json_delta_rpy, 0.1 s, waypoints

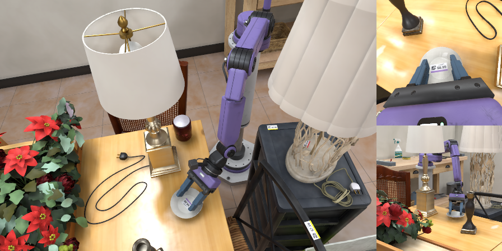R 140 -657 37, -21 -77 -60, -96 27 0, 53. Camera 402 -898 847, -42 48 -77, 81 58 -8

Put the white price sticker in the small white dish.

{"arm": {"position": {"x": 0.4, "y": 0.6, "z": 5.5}, "rotation": {"roll": -0.2, "pitch": 0.2, "yaw": 0.0}}}
